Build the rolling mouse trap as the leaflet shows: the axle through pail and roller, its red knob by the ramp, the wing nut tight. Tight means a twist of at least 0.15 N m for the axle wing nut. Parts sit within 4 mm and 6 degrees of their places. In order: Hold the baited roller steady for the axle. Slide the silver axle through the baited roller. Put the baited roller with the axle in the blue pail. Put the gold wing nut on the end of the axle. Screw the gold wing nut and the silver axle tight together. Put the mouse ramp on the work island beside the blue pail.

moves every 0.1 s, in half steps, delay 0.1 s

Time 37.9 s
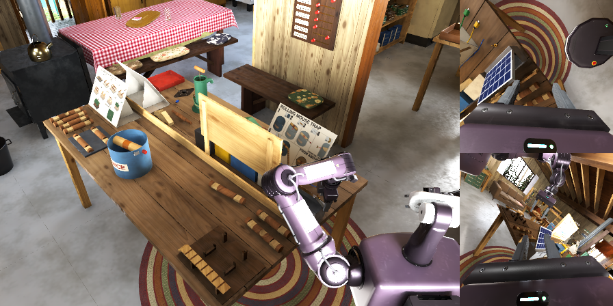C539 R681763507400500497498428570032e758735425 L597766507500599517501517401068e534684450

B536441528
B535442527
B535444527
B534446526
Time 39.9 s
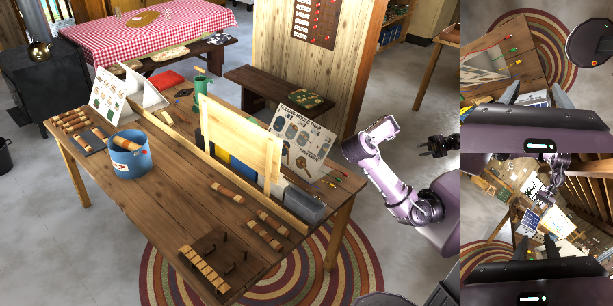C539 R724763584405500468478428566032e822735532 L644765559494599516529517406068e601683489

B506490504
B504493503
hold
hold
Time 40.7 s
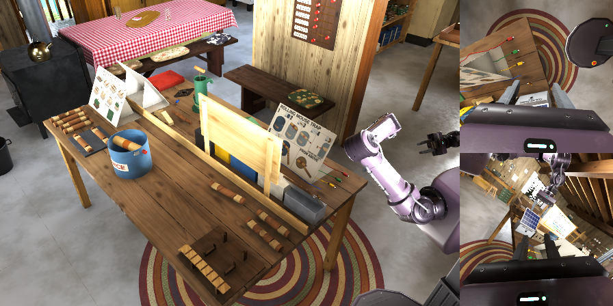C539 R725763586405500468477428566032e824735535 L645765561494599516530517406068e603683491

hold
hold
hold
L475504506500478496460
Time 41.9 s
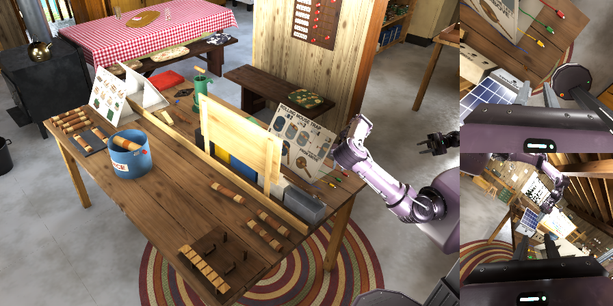C539 R725763586405500468477428566032e824735535 L620780566498600507599503487028e595696494

L455590512494416494500
L463598510496418495500
L470604510496422495500
L471608508497434498500
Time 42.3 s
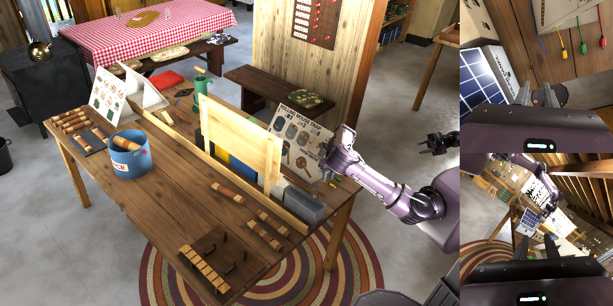C539 R725763586405500468477428566032e824735535 L611803569500600501585500553028e592709500

L474604508498452499500e504546528
L481584505498474499500
L487560502
L493532503
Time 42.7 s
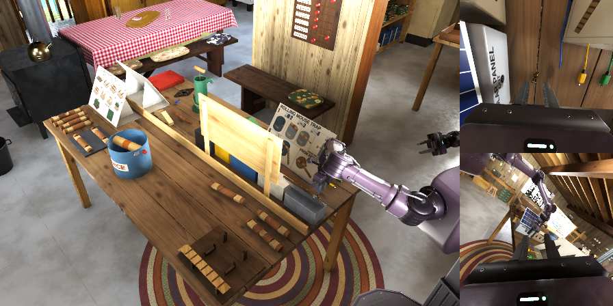C539 R725763587405500468477428566032e824735535 L608819569500600500575500567028e593718504

L496512502
L497504501
hold
hold
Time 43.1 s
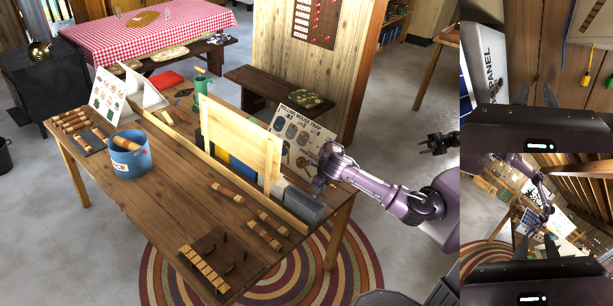C539 R725763586405500468477428566032e824735535 L608820569499600500575500566028e593719504

hold
L496504502
L494504501
hold
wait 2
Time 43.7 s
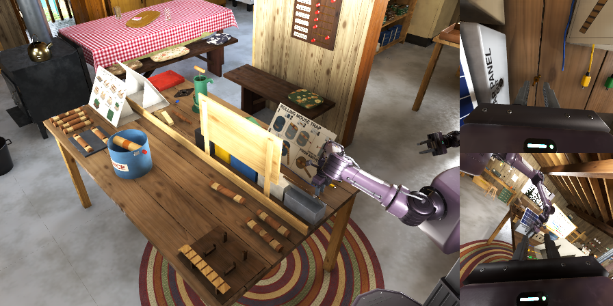C539 R725763586405500468477428566032e824735535 L608820569499600500575500566028e592719504

L497516501
L498528499
L498532499
L498530499501502498500
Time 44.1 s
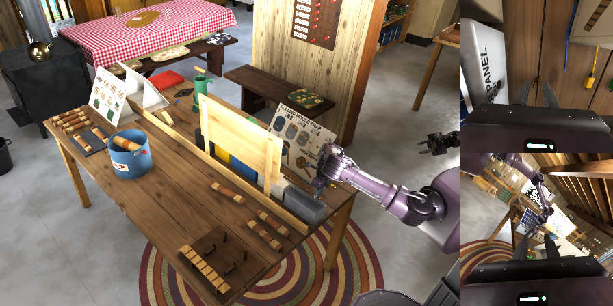C539 R725763586405500468477428566032e824735535 L608824569499600500575500566028e592721505

L498528499
L499526502
L498524503
L499522502
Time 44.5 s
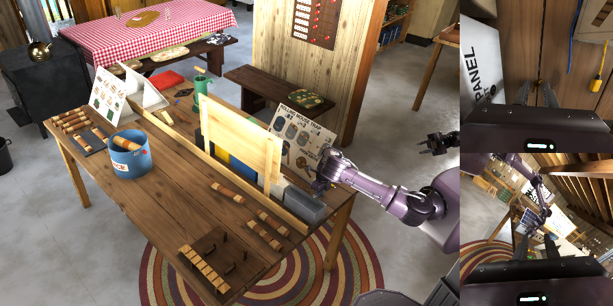C539 R725763586405500468477428566032e824735535 L608829568500600501575499566028e593723506

L499516502
hold
hold
L496502502
L495500504498500499472
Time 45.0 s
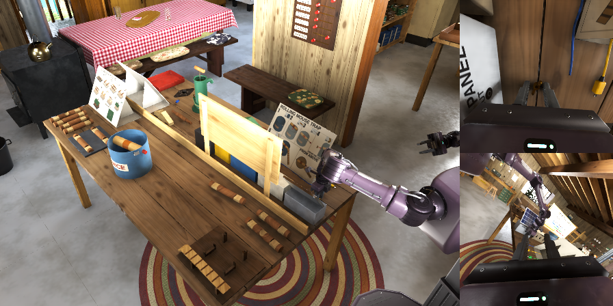C539 R725763586405500468477428566032e824735535 L608830568500600501575499566028e593724506

hold
hold
hold
hold
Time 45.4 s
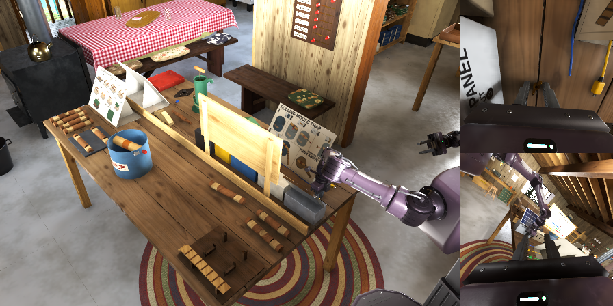C539 R725763586405500468477428566032e824735535 L608830569500600500576500566013e593724506

hold
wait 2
L497502501
L494490501
L494474501
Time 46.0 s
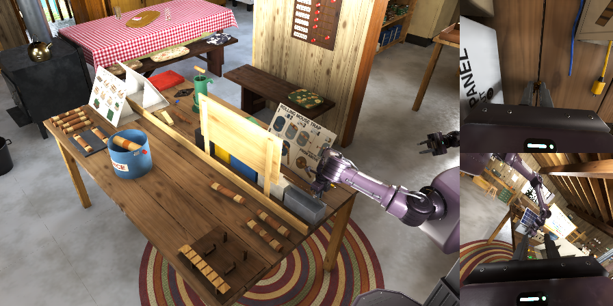C539 R725763586405500468477428566032e824735535 L607829568500600500575500566012e593723506

L497456501500500500500
L498438499
L500412500
L500392500
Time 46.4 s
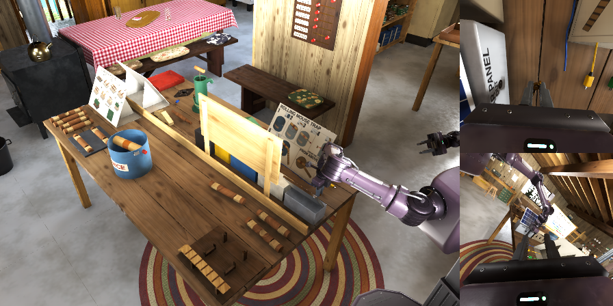C539 R725763586405500468477428566032e824735535 L607817568500600501575499566012e591716502

L500386500
L499390502498498499500e513440487
L502400501499492494500e517436484
L504412500501482487500e510446476
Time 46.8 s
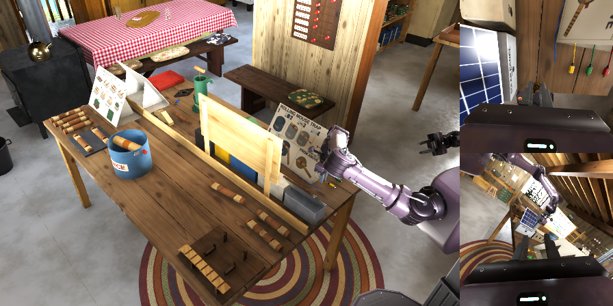C539 R725763586405500468477428566032e824735535 L608789568501600501574498568012e592704497

L504430500505468477500e499462467
L504442500505456470500e489482460
L507450500500452465500
L509452501500452462500
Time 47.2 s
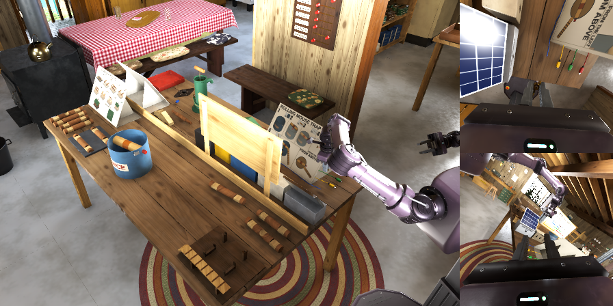C539 R725763586405500468477428566032e824735535 L610774567521597507548483586012e590701489

L511452502498452461500e484500462
L511452497494454461500e486498461
L512452496489456460500
L509454496488456459500
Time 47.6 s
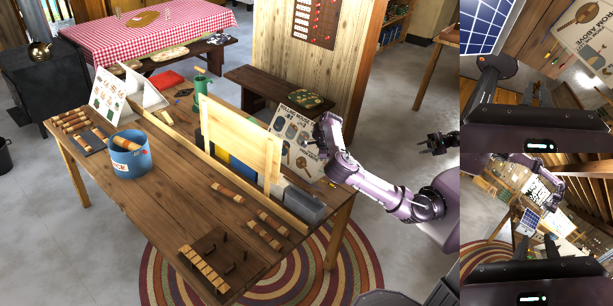C539 R725763586405500468477428566032e824735535 L614762567545588515508479597012e586703481

L508456495486458458500
L506458494482460456500
L509460494480462457500
L511464493478466456500
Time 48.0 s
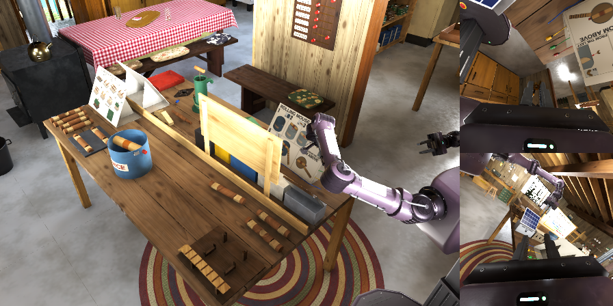C539 R725763586405500468477428566032e824735535 L616752565565573523473495596012e582710475

L510464492476468455500
L510466492475470454500
L511468490472472454500
L510472487470474453500
